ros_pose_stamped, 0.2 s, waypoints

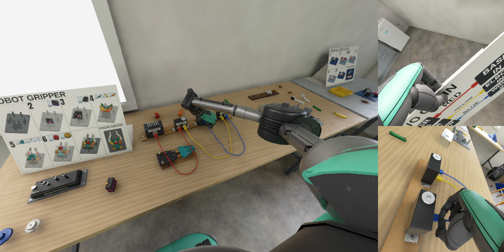R 562 -334 28, 12 -3 -99, -25 -97 0, 0, tips 15 38 106, 19 51 108, 7 45 64, -10 43 57, -22 42 51. L 105 623 380, -7 -14 -99, -45 -88 15, 0, tips 14 -38 124, 17 -51 125, 4 -51 124, -13 -48 122, -27 -53 109. Base. Camera 112 -32 534, 66 -29 -69, -38 -93 3
right_pose: {position: {x: 0.5624, y: -0.3336, z: 0.0285}, orientation: {x: 0.990, y: -0.127, z: 0.061, w: 0.006}}
right_gripper: {position: 0.0000}
right_thumb: {thumb_x: 0.0151, thumb_y: 0.0385, thumb_z: 0.1062}
right_index: {index_x: 0.0192, index_y: 0.0513, index_z: 0.1082}
right_middle: {middle_x: 0.0069, middle_y: 0.0447, middle_z: 0.0638}
right_ring: {ring_x: -0.0104, ring_y: 0.0425, ring_z: 0.0566}
right_little: {little_x: -0.0219, little_y: 0.0417, little_z: 0.0513}
left_pose: {position: {x: 0.1050, y: 0.6231, z: 0.3803}, orientation: {x: 0.969, y: -0.234, z: -0.018, w: 0.074}}
left_gripper: {position: 0.0000}
left_thumb: {thumb_x: 0.0136, thumb_y: -0.0381, thumb_z: 0.1245}
left_index: {index_x: 0.0168, index_y: -0.0510, index_z: 0.1254}
left_middle: {middle_x: 0.0038, middle_y: -0.0507, middle_z: 0.1243}
left_ring: {ring_x: -0.0128, ring_y: -0.0478, ring_z: 0.1221}
left_little: {little_x: -0.0273, little_y: -0.0534, little_z: 0.1089}
base: {forward: 0.0000, left: 0.0000, turn_left: 0.000}

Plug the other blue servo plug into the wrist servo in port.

right_pose: {position: {x: 0.5615, y: -0.3337, z: 0.0287}, orientation: {x: 0.990, y: -0.127, z: 0.061, w: 0.006}}
right_gripper: {position: 0.0040}
right_thumb: {thumb_x: 0.0171, thumb_y: 0.0304, thumb_z: 0.1067}
right_index: {index_x: 0.0177, index_y: 0.0619, index_z: 0.1076}
right_middle: {middle_x: 0.0063, middle_y: 0.0437, middle_z: 0.0699}
right_ring: {ring_x: -0.0104, ring_y: 0.0410, ring_z: 0.0628}
right_little: {little_x: -0.0209, little_y: 0.0406, little_z: 0.0553}
left_pose: {position: {x: 0.1042, y: 0.6229, z: 0.3813}, orientation: {x: 0.969, y: -0.233, z: -0.017, w: 0.074}}
left_thumb: {thumb_x: 0.0164, thumb_y: -0.0581, thumb_z: 0.1165}
left_index: {index_x: 0.0198, index_y: -0.0349, index_z: 0.1185}
left_middle: {middle_x: 0.0042, middle_y: -0.0485, middle_z: 0.1230}
left_ring: {ring_x: -0.0126, ring_y: -0.0458, ring_z: 0.1208}
left_little: {little_x: -0.0274, little_y: -0.0535, little_z: 0.1089}
